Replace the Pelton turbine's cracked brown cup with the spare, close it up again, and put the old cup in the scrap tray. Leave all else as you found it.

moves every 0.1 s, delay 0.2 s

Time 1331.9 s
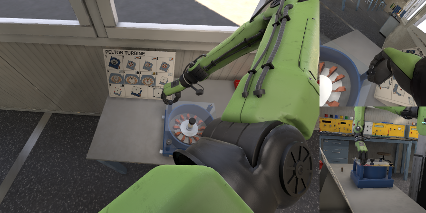C557 R514642349501600500400501509018t515529624i524562625m507562625r490542556e577535332 E463557

R500504500501518500500m500491496
R500503500503517499500
R500502499504517498500
R500501499503518498500
R501500500500518499500
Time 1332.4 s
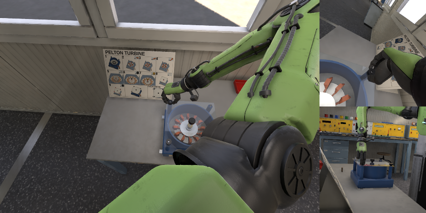C557 R513643349499600501408499540017t515529624i524561625m506561624r490543556e582538329 E463557

R501500500498517501500
R501499500497517501500
R501499500496517500500
R501500500496517499500t503519494i498492497m499492497
R500500500498516498500t502513497i498494498m500494498
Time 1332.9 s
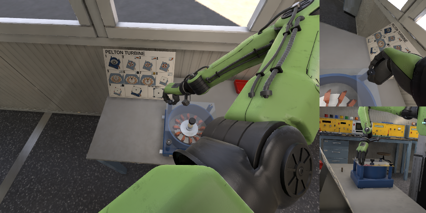C557 R513642349500600499426500567017t515529624i524562625m506561625r490543556e580537330 E463557

R500500500499516498500i498493498m500494498
R500500499500516498500
R500500499501515499500
R500501500502515500500t501513496i499492497
R500501499502515501500
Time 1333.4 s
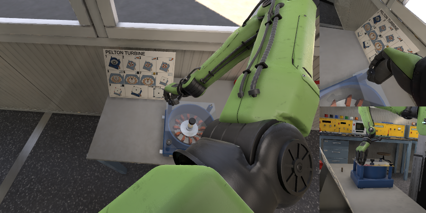C557 R513642349502600496449504586018t516530624i524563626m506562625r490543556e567532337 E463557

R500501499503514501500
R500501499503513502500
R500501499502511503500
R500500499501506502500
Rt502516495i498492498m500493497
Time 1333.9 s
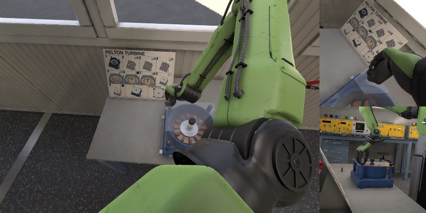C557 R513643349499600500470499596018t515529624i524562625m506562625r490543556e556530341 E463557

Rt502513496i498493498
Rm500494498
Rt501508498i499495499m500496499
Rt500502500i500499500m500499500
Rt500499500i500501500m500501500
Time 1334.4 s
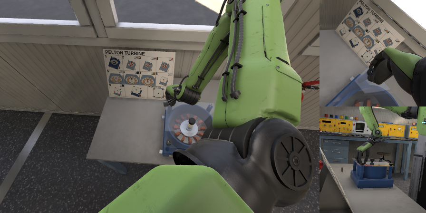C557 R513643349497600501475498597021t515528624i524564626m506564626r490543556e553531342 E463557

Rt500498500i500502500m500502500
Rt500497500i500503500m500503500
Rt500495500i500505500m500507500r500500501
R500500500t500492500i500509499m500511499r500498505
Ri500507500m500508500r500499505
Rm500504500r500499505
Rr500499505
R500500500500499499500r500499504
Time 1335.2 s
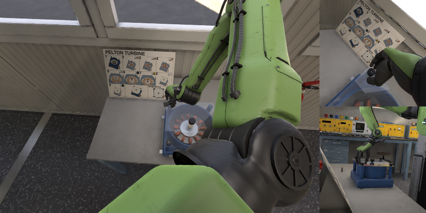C557 R513643349497600501475498597039t515520624i524573625m507574625r490541561e553531342 E463557

R500500500499494498500r500499503
R499500501498489497500
R499499501497487498500r500500501
R500499501497486498500
R500499501498486499500
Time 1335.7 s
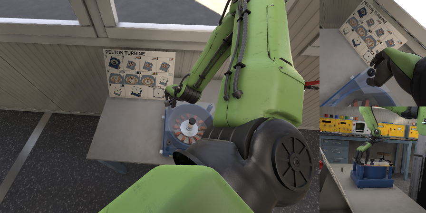C557 R513643349501600499465501594040t515519624i524574626m507575625r490540566e559530340 E463557

R500499500498485500500
R500500500499485501500
R500500500500485502500
R500500500501484502500
R500500500502483502500
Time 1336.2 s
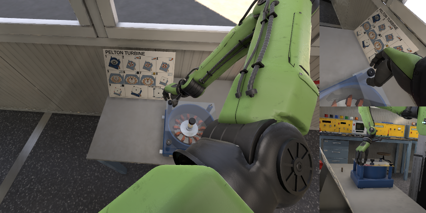C557 R513642349502600496442504581040t515519624i524574626m507575625r490540566e573534334 E463557

R500500499503483501500
R500501499504483501500
R500502499503483500500
R500502500502483499500
R499502500500483500500
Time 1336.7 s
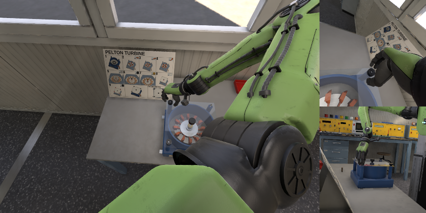C557 R513643349500600501420499559040t515519624i524574626m507575625r490540566e583539328 E463557

R500502501498483501500
R500500501497482502500
R501498501497482502500
R501498500498483500500
R500498500501483498500
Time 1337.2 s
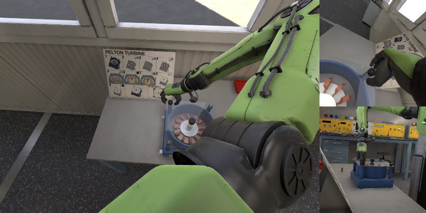C557 R514643349499600499405499531040t515519624i524574626m507575625r490540566e581537329 E463557

R499498499503483497500
R499498499503483497500
R499499499503483497500
R499499499502484497500
R499499499502484497500
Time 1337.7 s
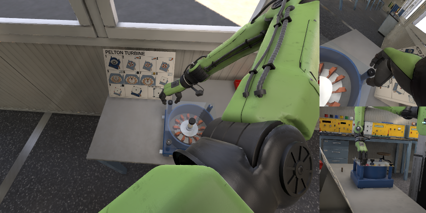C557 R514642348502600502400502500040t515519624i524574626m507575625r490540566e573533334 E463557

R500500500502484497500
R500500500502485497500
R499499499501486498500
R499499499501486498500
R500500500501486498500
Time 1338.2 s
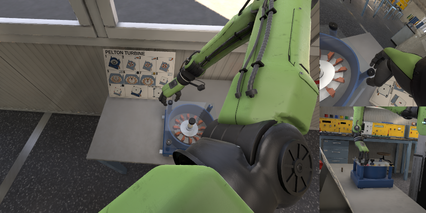C557 R514642348506600507405508471040t515519624i524574626m507575625r490540566e564529337 E463557

R500500500500487498500
R499500500500489498500
R499500499500494499500
hold
hold
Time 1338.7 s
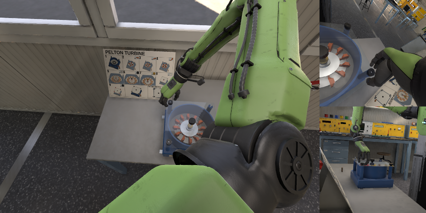C557 R514642348508599509414511451040t515519624i524574626m507575625r490540566e557527340 E463557

Rt500504501i500494500m500495500
hold
Rt500504500i500494500m500495500
Rt500506500i500494500m500495500
Rt500506500i500494500m500495500
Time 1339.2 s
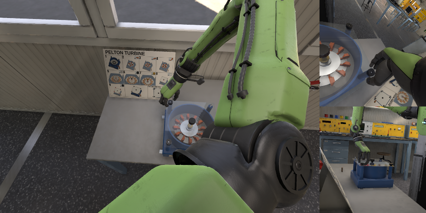C557 R514642348507599509414511450032t515523625i524569626m506570625r490540566e557527340 E463557

Rt500505500i500494500m500495500
Rt500505500i499498500m500495500
Rt500501500m500495500
R500500501500501500500t500503499i499496499m500499499
R501500501500506501500t501511497i499492498m500496498r500500498
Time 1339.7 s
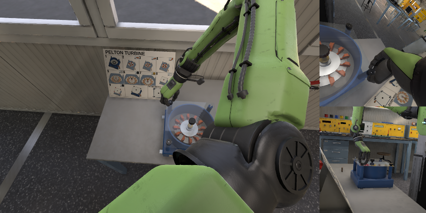C557 R514642348507599509414511450021t515528625i524564626m507563626r490540566e557527340 E463557

R501501501500511501500t501517495i499489497m499493497r500500497
R501501500500513502500m499493497r500500497
R500500500500513502500t502516495i498489497m499492497r500500497
R500500501499514502500t503517494i498489496m500491496r500500497
R500500501498515502500t503518494r500500497
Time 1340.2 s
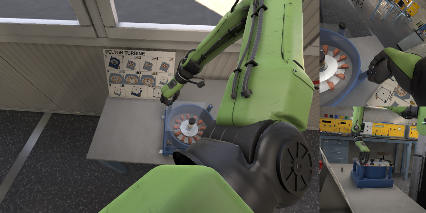C557 R514642348506599508406509466018t514530624i525562626m506563625r490540563e563528338 E463557

R500500501498516503500i498488496r500500497
R500500501498516503500r500501497
R500500501498516503500r500501497
R500501501498516503500
R500501501497517503500
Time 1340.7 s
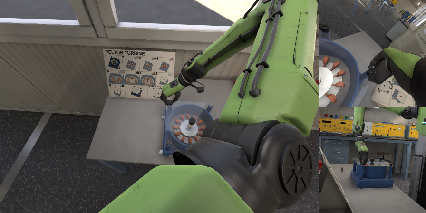C557 R514642348503600503400503494017t514530624i525562626m506563625r490541558e572532334 E463557

R500501501497517503500t503519494i497488496r500501499
R500502501497517503500t503520493m499491496
R500503500498517502500r500501499
R499504500501517500500i497488496r500501499
R499503500504518499500
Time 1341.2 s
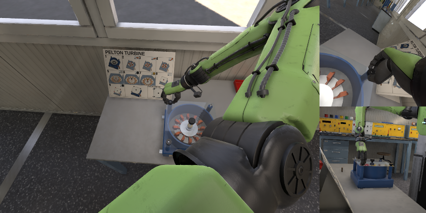C557 R513643349499600498403499525017t515530624i525562626m506562624r490542556e579536330 E463557

R500502500504518499500
R501500500502517499500t504522493m500494498
R501500500500517499500
R501499500498518500500
R501499501497517500500
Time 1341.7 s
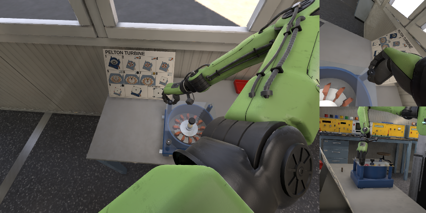C557 R513643349500600502416499554017t515529624i524561625m505561624r490543555e582539328 E463557

R501499501497517500500
R500499501497517499500
R500500500498517498500
R499500500499516498500
R499500500500515499500
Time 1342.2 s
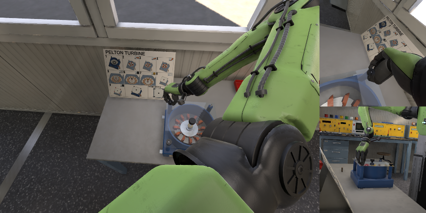C557 R513642349501600496437503578017t516530624i524562626m506562625r490543555e575534333 E463557

R500500500501515499500
R500500500502515500500
R500500499503515500500
R500501499503514501500
R500501499503513502500
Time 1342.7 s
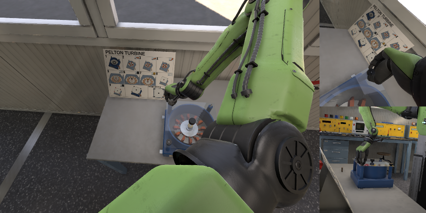C557 R513642349501600498461502592017t515530624i525562626m506562625r490543555e561531339 E463557

R501501500502511503500
R501501500501506502500
hold
R500500500
hold
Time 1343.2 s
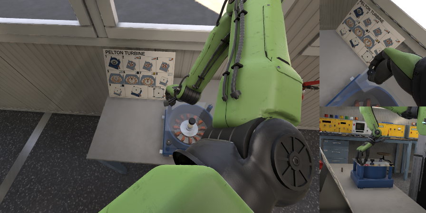C557 R513643349497600501475498597017t514530624i524561626m506562625r490543555e554531342 E463557

Rt502514496i498492497m500495498
Rt501503499i500498499m500499499
Rt500499500i500501500m500501500
Rt500498500i500503500m500502500
Rt500497500i500504500m500503500
Rt501495500i500507500m500505500r500500501
Rt501491500i499510500m500509500r500499505
Rt501494500r500499506
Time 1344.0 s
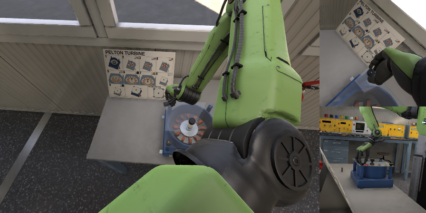C557 R513642349497600501475498597026t514525624i525567626m506566625r490543555e553531341 E463557

Rr500499505
Rm501502500r500499505
R500500500500499499500r500499504
R500500500499494498500r500499504
R500500500498490497500
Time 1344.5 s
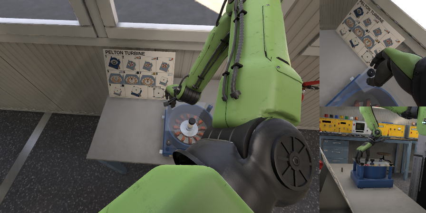C557 R513643349498600501475498597040t515519624i524574626m506574625r490541564e554531341 E463557

R500500500497487497500
R500500500497486498500
R500500501498486499500
R499499501498485500500
R500499501499485501500
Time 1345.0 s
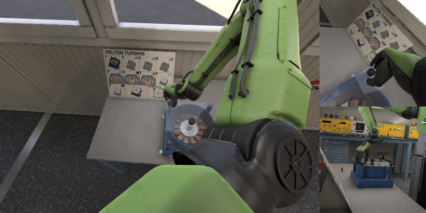C557 R513643349502600497454504589040t515519624i524574626m507574625r490540566e564531338 E463557

R500499500500485502500
R500500500501484502500
R500500499502483502500
R500501499503483502500
R500501499504483501500
